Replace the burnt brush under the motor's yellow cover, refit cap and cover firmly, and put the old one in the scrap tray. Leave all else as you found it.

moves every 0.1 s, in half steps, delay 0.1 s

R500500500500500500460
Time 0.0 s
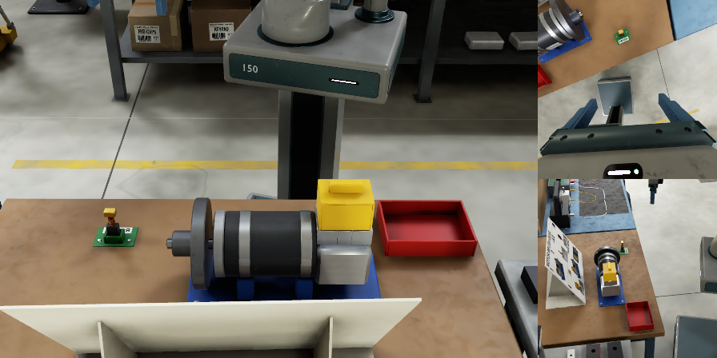C537 R448596494499600499404499528110e505507552

R505500493500502500460
R515500480500506500460
R531500454500514500475
R549500427500522500500
R565504410500532500500
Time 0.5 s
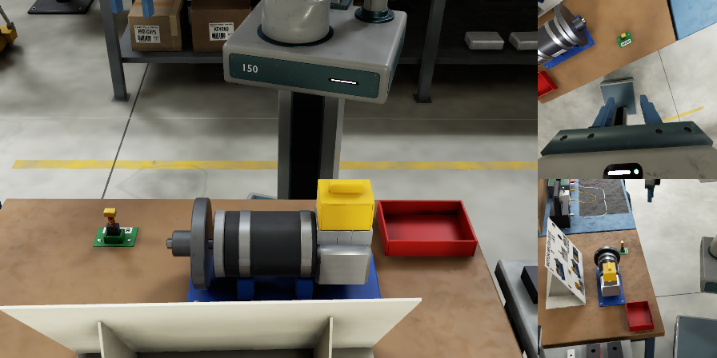C537 R454596485499600499407499537045e506507549

R577510403500540500500
R586514403500546500500
R591518404500548500500
R596524409500550500500
R597530415497552499500
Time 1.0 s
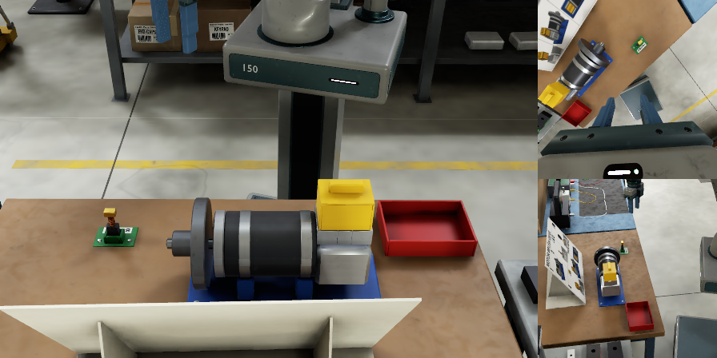C537 R476600460498600501429498570045e509511536

R599534421497554499500
R601536424498554501500
R605540427500554500500
R606544431500552500500
R607548437499548498500
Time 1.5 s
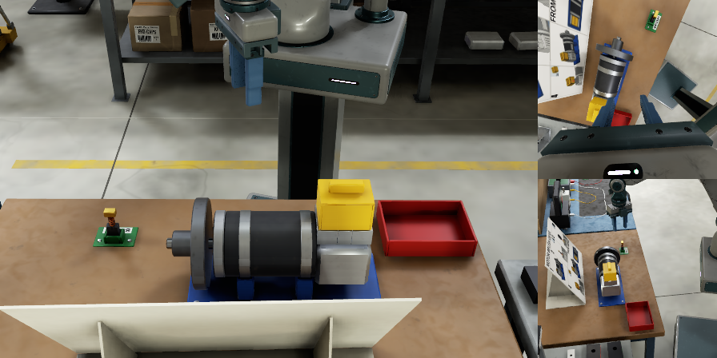C537 R499609442498600501465499594045e516517524

R608552443497544499500
R605554451497536499500
R598554459500530500500
R578544469500520500500
R555530480
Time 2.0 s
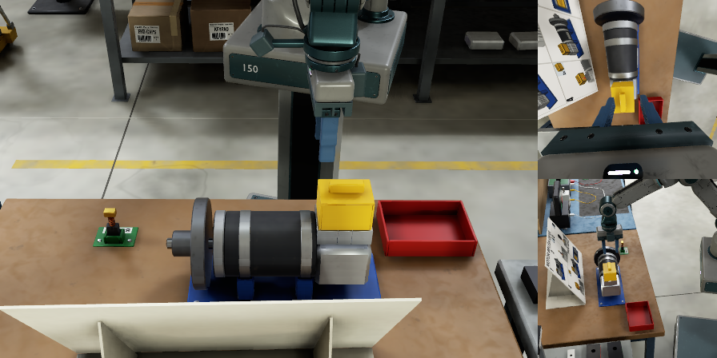C537 R527624428498600502499498600045e531528509

R529514491
hold
R500500500
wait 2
R500500500
hold
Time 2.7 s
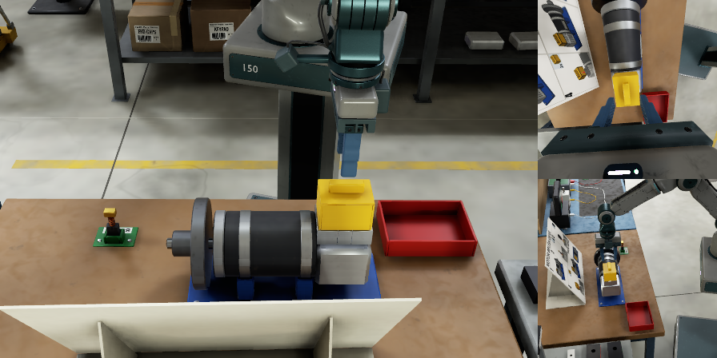C537 R531626427499600501500499600045e533530508

hold
R502512499
R504526498
R504538498
R504542498
R503536501
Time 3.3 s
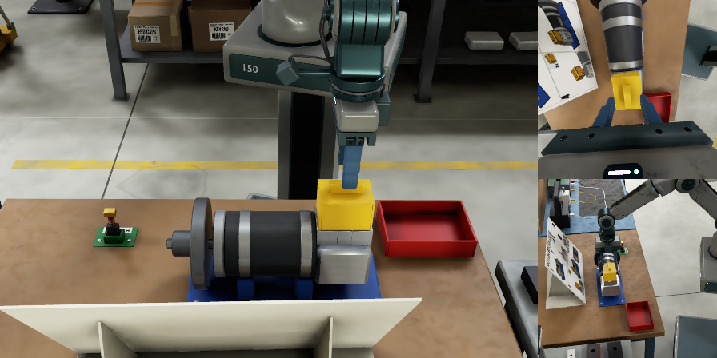C537 R531632427499600501500499600045e533532505

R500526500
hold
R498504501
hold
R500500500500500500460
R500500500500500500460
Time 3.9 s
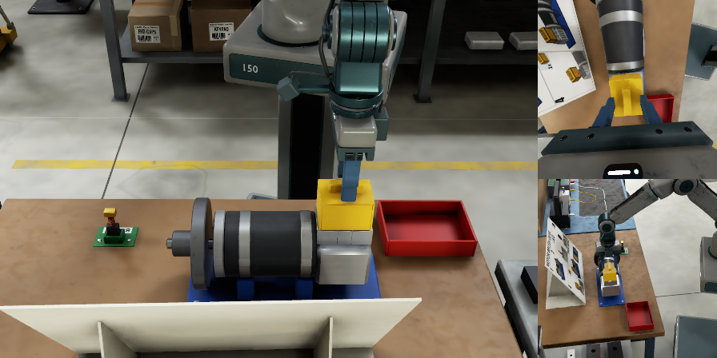C537 R532636427499600501500499600045e534534504

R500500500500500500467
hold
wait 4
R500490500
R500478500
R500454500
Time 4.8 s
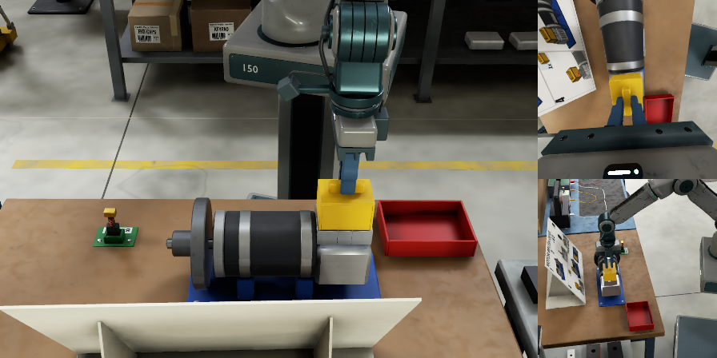C537 R532634427499600501500499600013e533533505

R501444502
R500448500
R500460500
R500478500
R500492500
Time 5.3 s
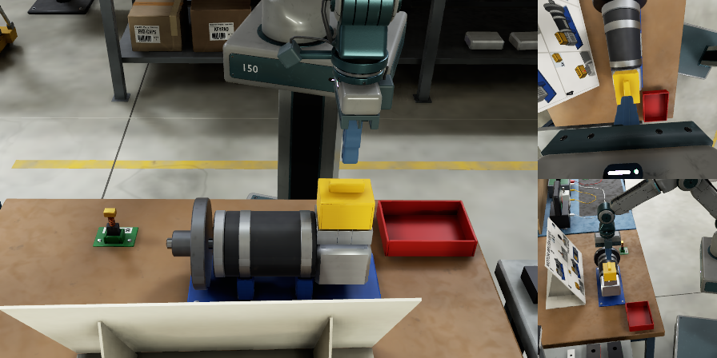C537 R532623427499600501500499600000e533529509

hold
hold
R500500500500500500538
hold
hold
hold
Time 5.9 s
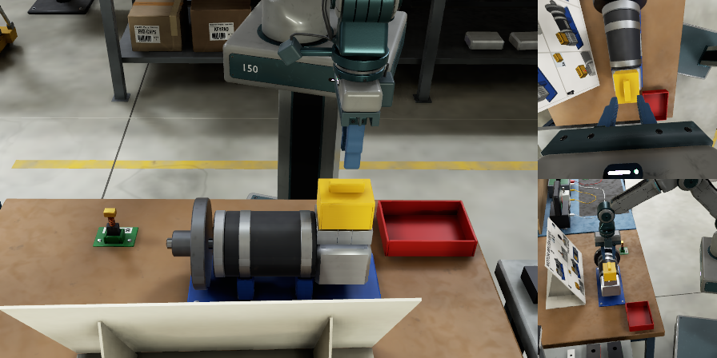C537 R532623427499600501500499600038e533529509

R498502501
R498512501
R498522501
R498532501
R499538498
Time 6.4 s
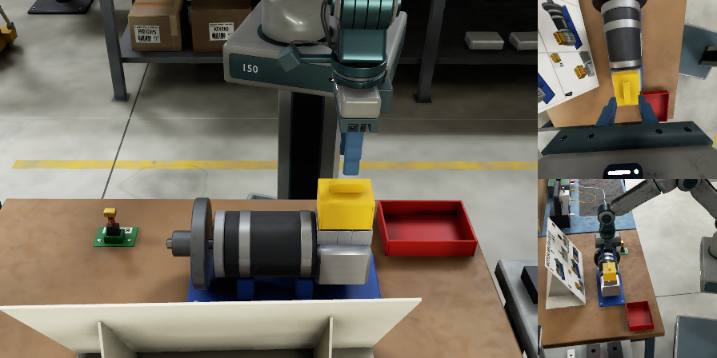C537 R531627427499600501500499600038e533530507

R500540500
R500538500
R498530501
R498520501
R500512500
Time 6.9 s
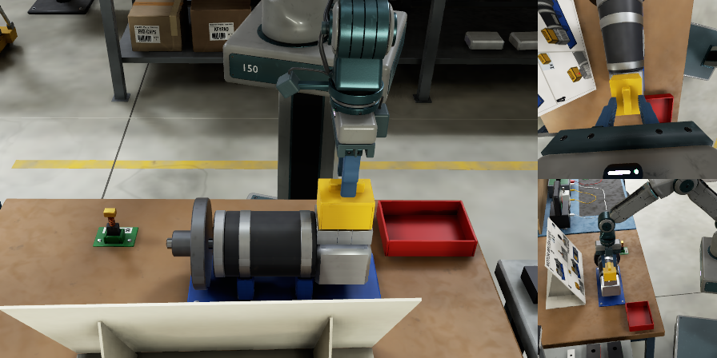C537 R531635427499600501500499600038e533533505

hold
hold
R500498500500500500462
hold
hold
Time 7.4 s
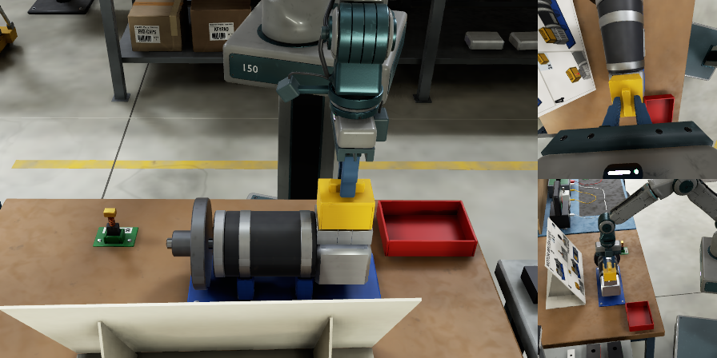C537 R531636427499600501500499600013e534534504

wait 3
R500490500
R500478500
R500458500
R500444500
R498446501
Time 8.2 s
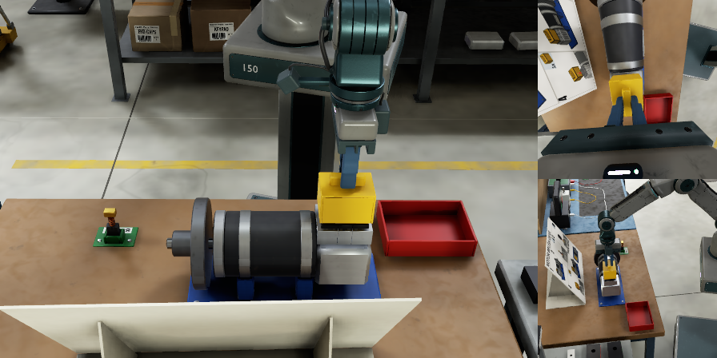C537 R532630427499600501500499600013e533531507

R496460502
R498480501
hold
hold
hold
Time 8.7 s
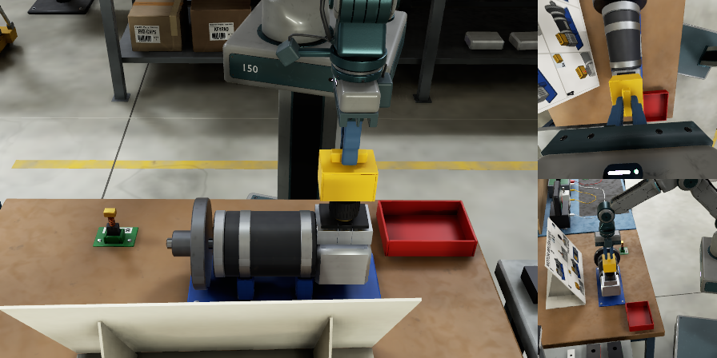C537 R531623427499600501500499600013e533529509

R500492513
R500486531
R501486562
R503498588
R502524601
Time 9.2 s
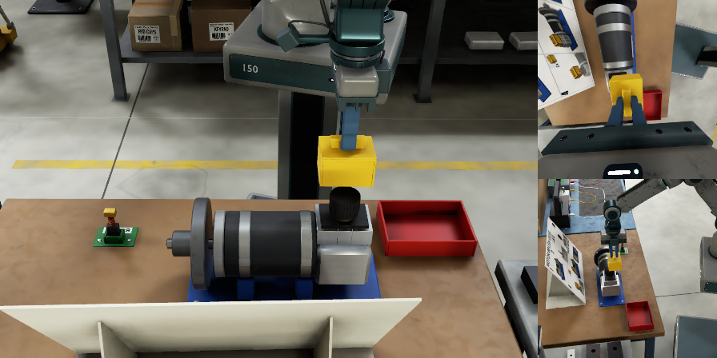C537 R531622438499600501500499600013e532522517

R501554599
R501582584
R501600566
R501614548
R500620531
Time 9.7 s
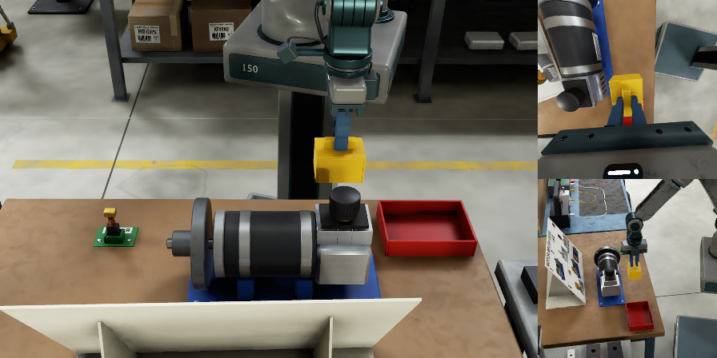C537 R532640457499600501500499600013e533519522

R500616518
R500606509
R499582503
R498558501
R499536498
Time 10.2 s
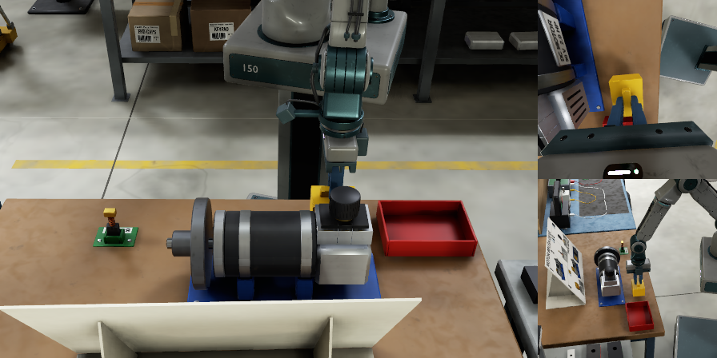C537 R532667460498600501500499600013e535533505

R500522500
R500510500
hold
R500500500
hold
R500500500500500500523
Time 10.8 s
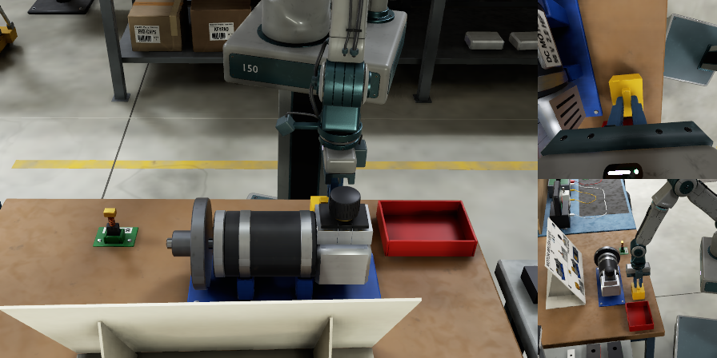C537 R532671460499600501500499600013e535535503

hold
hold
hold
R500496500
R497484499
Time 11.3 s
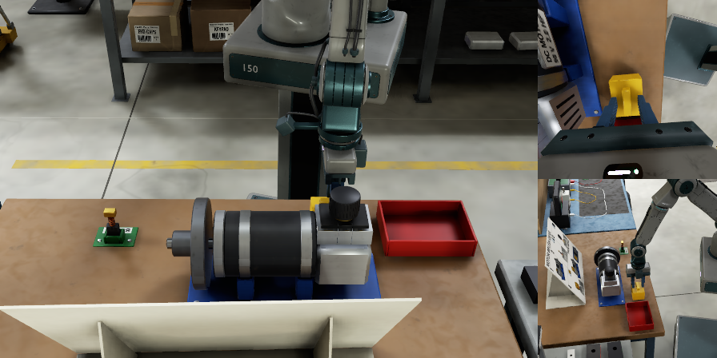C537 R532671460499600501500499600036e535535503

R497464499500504500500
R499430494500520500500
R500400487500538500524
R499384470500556500500
R497384448500570500500
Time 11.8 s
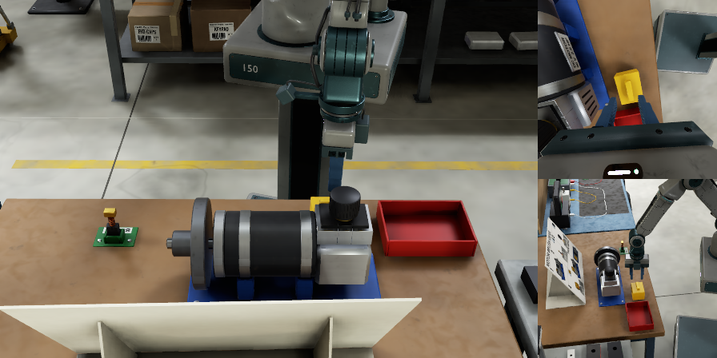C537 R531654458499600501518499598054e536527512

R499398420500578500500
R502416399500580500500
R503448387500574500500
R501480388501562502500
R499508416501540502500
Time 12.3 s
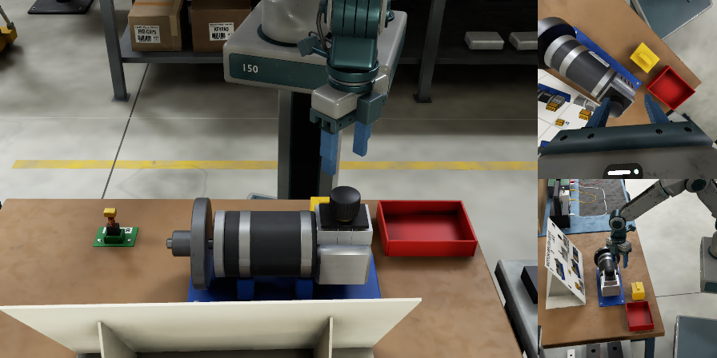C537 R531633434500600502578499563060e543531510

R498522450500520500500
R497518479
hold
hold
hold
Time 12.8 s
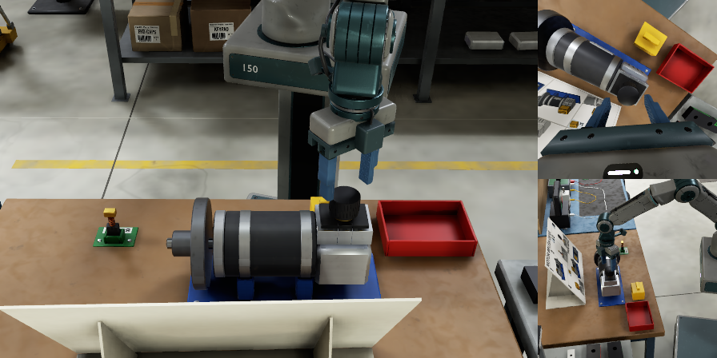C537 R531636427500600502583499555060e544537504

hold
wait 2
R499512503
R499524503
R501534502
R502536499
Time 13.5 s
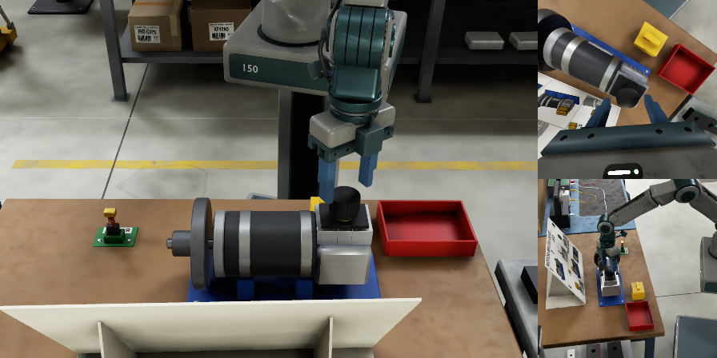C537 R531638427500600502583499556060e544537504

R500532500
R500524500
R500512500
hold
hold
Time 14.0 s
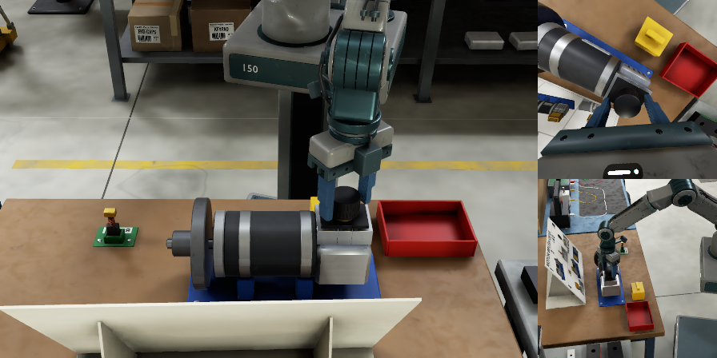C537 R531645427500600502583499556060e544540501

R500500500500500500460
R500500500500500500460
R500500500500500500460
R498500501500500500490
R498500501500500500490
R498500501500500500490
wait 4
R498498501500452500500
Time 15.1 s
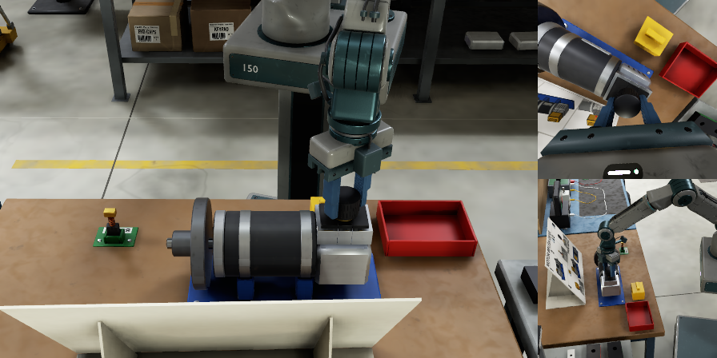C537 R531645427500600502583499556042e544540501

R499498503500402500500
R498498501500376500500
R498498501500376500500
R496498500500376500500
R496498500500376500500
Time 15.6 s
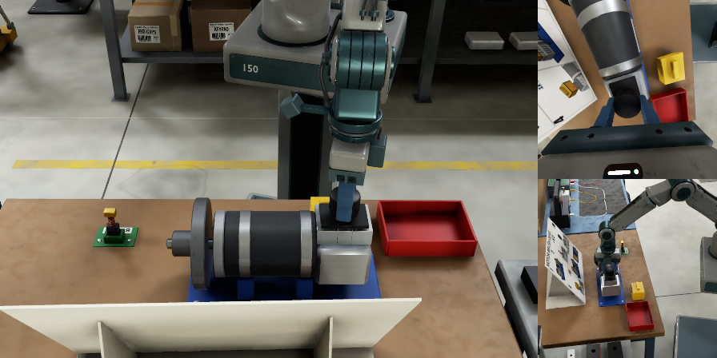C537 R532645427498600501499499600042e535538501

R497498499500376500500
R496498497500376500500
R496498497500376500500
R496498497500376500500
R498498496500376500500
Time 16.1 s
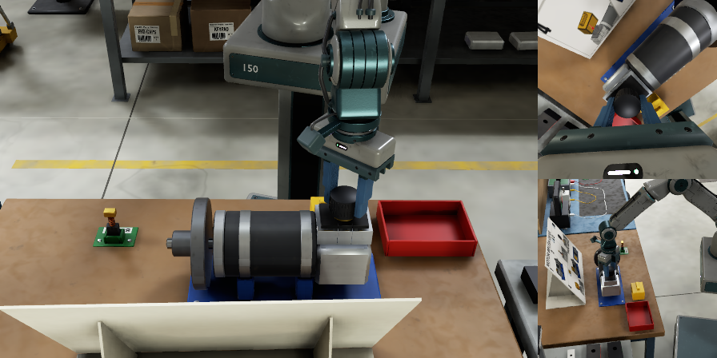C537 R533645428499600499410499544042e525536500

R498498496500376500500
R498498496500376500500
R498498496500378500500
R500498496500378500500
R500498496500376500500
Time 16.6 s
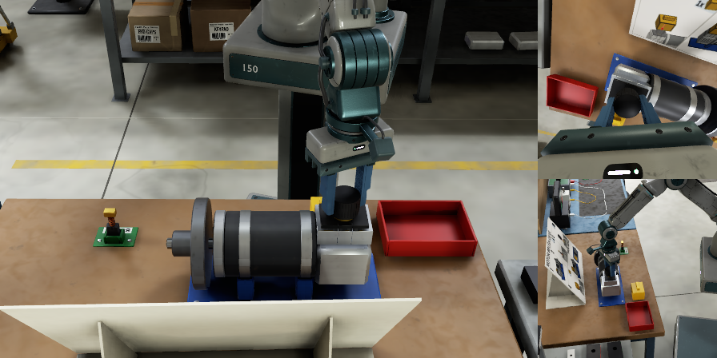C537 R532645429500600498419499441042e514537499

R501498497500376500500
R503498496500376500500
R503498496500376500500
R503498496500376500500
R502498499500376500500
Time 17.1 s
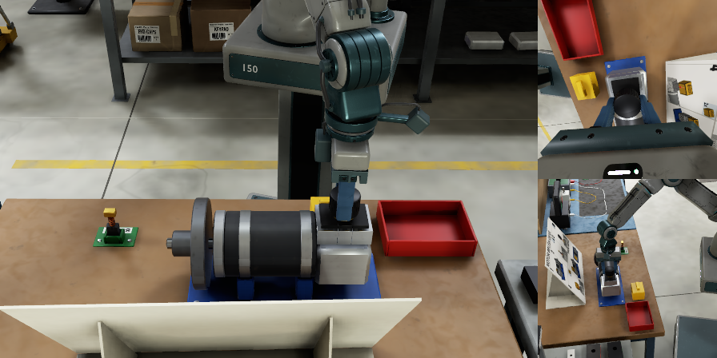C537 R531645429501600499517499401042e504540498

R502498499500376500500
R503498501500376500500
R503498501500386500514
R501498502500426500500
R501498502500470500500
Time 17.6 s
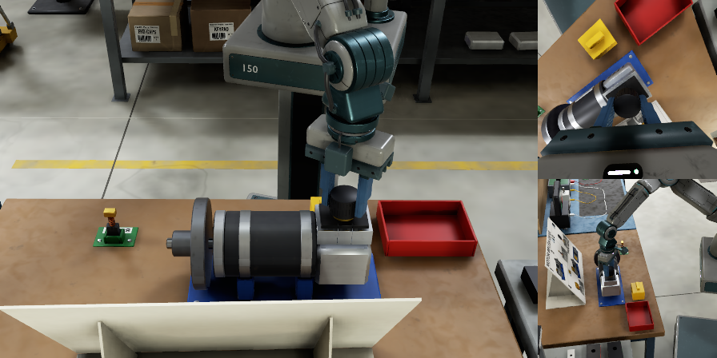C537 R531645428501600501591499459056e496545497

hold
R500502500500508500500
R501500502500550500500
R501500502500594500500
R502498499500618500500
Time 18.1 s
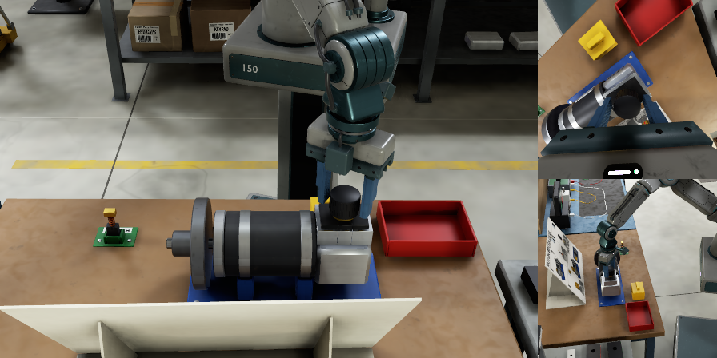C537 R531645429501600500574499433056e499543497

R500500500500624500500
R499500498500624500500
R498500501500624500500
R500500500500624500500
R500500500500622500500
